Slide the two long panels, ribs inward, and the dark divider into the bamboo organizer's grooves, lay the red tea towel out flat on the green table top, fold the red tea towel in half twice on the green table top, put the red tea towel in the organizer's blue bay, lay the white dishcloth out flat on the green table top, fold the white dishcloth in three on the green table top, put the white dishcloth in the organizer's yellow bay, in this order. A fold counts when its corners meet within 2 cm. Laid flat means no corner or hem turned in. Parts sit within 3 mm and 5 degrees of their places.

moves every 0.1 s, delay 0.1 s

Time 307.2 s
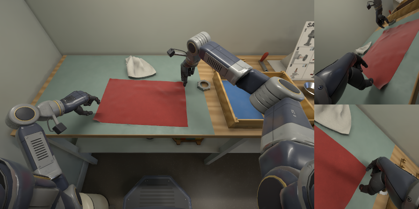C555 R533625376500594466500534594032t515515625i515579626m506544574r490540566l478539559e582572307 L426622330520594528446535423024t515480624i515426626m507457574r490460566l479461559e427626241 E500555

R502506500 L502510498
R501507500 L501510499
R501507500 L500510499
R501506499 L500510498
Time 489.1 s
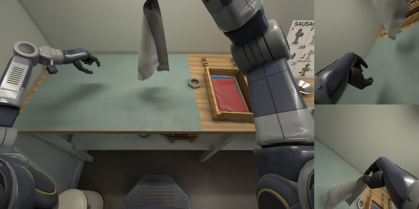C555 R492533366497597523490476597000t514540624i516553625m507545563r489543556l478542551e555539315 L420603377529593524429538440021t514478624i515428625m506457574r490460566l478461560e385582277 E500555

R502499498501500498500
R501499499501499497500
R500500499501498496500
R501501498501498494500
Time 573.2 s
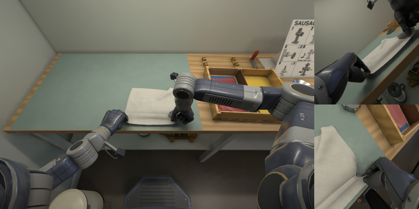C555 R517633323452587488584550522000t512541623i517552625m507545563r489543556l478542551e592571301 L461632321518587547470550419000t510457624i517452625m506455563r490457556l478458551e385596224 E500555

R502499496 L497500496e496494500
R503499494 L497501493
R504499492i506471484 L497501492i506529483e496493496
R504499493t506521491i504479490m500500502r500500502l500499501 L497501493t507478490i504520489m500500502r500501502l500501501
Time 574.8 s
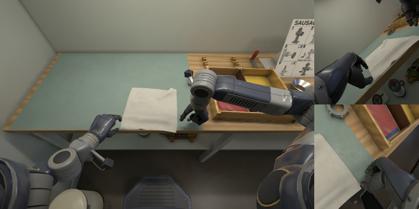C555 R530624319453587487584549524016t515525624i515569625m506544574r490541566l478539559e603565293 L454624312517587546470549418016t515475624i515431625m506456574r490460566l479461560e374574224 E500555

R502484511502489495500 L498485512495499502500
R501485513502487494500 L499486515494499502500e491473544
R501485512503487494500 L500485515494498502500
R501485511503487494500 L501484514495499503500
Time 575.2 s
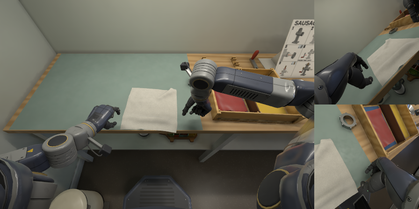C555 R532618325464592483582540541017t515525624i515569625m506544574r490541566l478539559e601559296 L453618318514591538470540414017t515476624i515431625m506456574r490460566l479461560e370561243 E500555

R501486509503488495500 L500485512495499503500
R501489506502492496500 L500489509496499501500
R501493504501495498500 L500493506498499501500
R501497502501497499500
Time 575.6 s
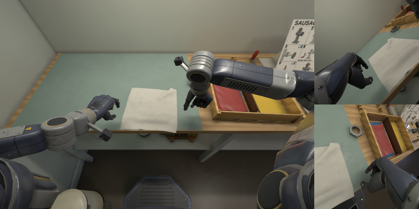C555 R532613328472594481577534553017t515525624i515569625m506544574r490541566l478539559e599554298 L453613323511594532470534411017t515476624i515431625m506456574r490460566l479461560e370549254 E500555

L500499499500500500500
hold
hold
hold
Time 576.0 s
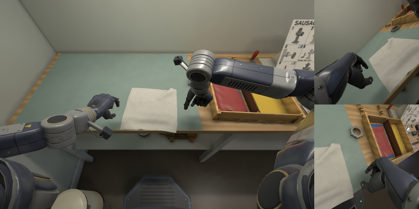C555 R532613328472594481577534554017t515525624i515569625m506544574r490541566l478539559e599554298 L453613323511594532470534411017t515476624i515431625m506456574r490460566l479461560e371548254 E500555

hold
R500500499
R499500499 L500500499
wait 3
R500500502501498500500 L501500503
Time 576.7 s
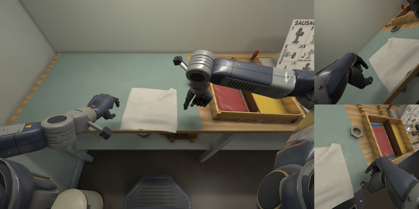C555 R532613328472594481577534554017t515525624i515569625m506544574r490541566l478539559e599554298 L453613323511594532470534411017t515476624i515431625m506456574r490460566l479461560e371549254 E500555

R498501505501495499500 L502501507499500501500
R496503508503490498500e495495504 L503503512497499501500
R495505512504487498500 L504505517496499501500
R494505514505485497500 L504505520496499501500
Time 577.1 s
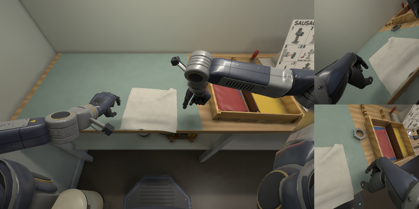C555 R531615332477596481570530565017t515525624i515569625m506544574r490541566l478539559e597554300 L454615328509595529471530409017t515476624i515431625m506456574r490460566l479461560e373547263 E500555

R493505515505484497500 L505505521495499502500e513486531
R493504515505484497500e496498504 L505504521495499502500
R494504515505484497500 L505503521496499501500
R494504514506484498500 L504504521496499501500e515487525
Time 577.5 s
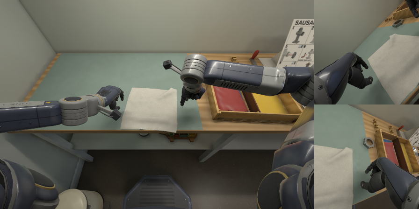C555 R528617339485597483555522581017t515525624i515569625m506544574r490541566l478539559e595553301 L456617337507597522471523407017t515476624i515431625m506456574r490460566l479461560e378542275 E500555

R493505513506483498500 L504506521496499502500
R494504514505483497500 L505504521496499502500e514495521
R495505514505484497500 L505504521495499501500e512502518
R494505515506484497500 L504505521495499501500
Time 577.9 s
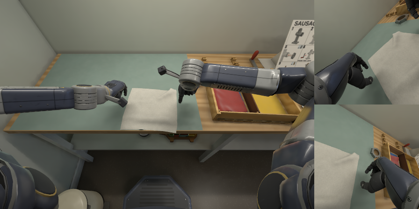C555 R526619346494599488533514593017t515525624i515569625m506544574r490541566l478539559e594553302 L457620346505599515472516405017t515476624i515431625m506456574r490460566l479461560e384538284 E500555

R494505514505484498500e499500502 L504506520496499501500
R494506514505484498500 L505506519496499502500
R495507515505484498500 L505506518496499502500
R494509515504484500500 L507508517496500501500
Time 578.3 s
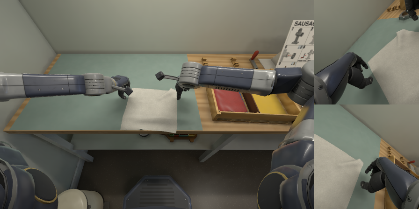C555 R523623353500600494509506599017t515525624i515569625m506544574r490541566l478539559e593554302 L459623355502600508473508404017t515476624i515431625m506456574r490460566l479461560e391537292 E500555

R495511516503483501500e501505499 L508511517496500501500
R495512515503483501500 L508512516496500501500
R495511513503484501500 L508511515497500501500e518504516
R497511509502489500500 L505510511498500501500
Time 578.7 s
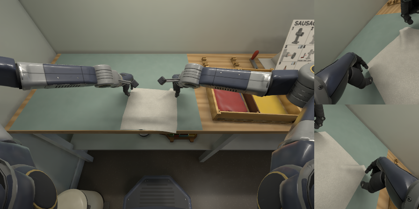C555 R520628360500600499483501599017t515525624i515569625m506544574r490541566l478539559e594556302 L463628363501600502473502404017t515476624i515431625m506456574r490460566l479461560e399538299 E500555

R498510505501494500500 L503511506
R498510501 L501510502
R500510500 L501509499500500500500
R501507500 L500506499
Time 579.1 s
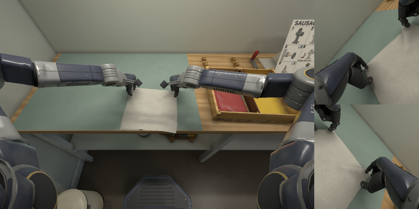C555 R520633363501600500475500597017t515525624i515569625m506544574r490541566l478539559e593559302 L464633365500600500473500404017t515476624i515431625m506456574r490460566l479461560e401541301 E500555

R501504500 L500504499
hold
hold
hold
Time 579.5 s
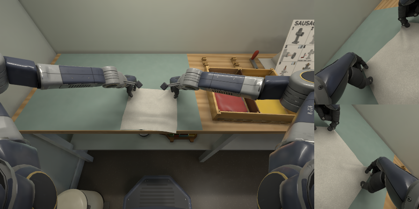C555 R520635363501600500475500597017t515525624i515569625m506544574r490541566l478539559e593560302 L464634365500600500473500404017t515476624i515431625m506456574r490460566l479461560e401542302 E500555

hold
R500499499500499500500
hold
R500499499
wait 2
R500500499 L500501498
R500501499 L500502498
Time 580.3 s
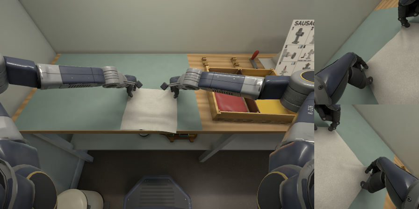C555 R520634363501600500474500597017t515525624i515569625m506544574r490541566l478539559e593560302 L464634365500600500473500404017t515476624i515431625m506456574r490460566l479461560e401543302 E500555

R500502499 L500502498
R499502499 L500502499
L500502499
R500501499
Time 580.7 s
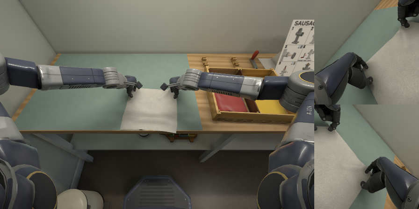C555 R520635364501600500474500597017t514525624i515569625m506544574r490541566l478539559e593561302 L464635366500600500473500404017t515476624i515431625m506456574r490460566l479461560e401543302 E500555

Rt501499500
Li499499500
hold
R500501500 L500502500i499498501
R500501502 L499502501
R500501506 L498502504i500498501
R499501509 L497502507e505499503
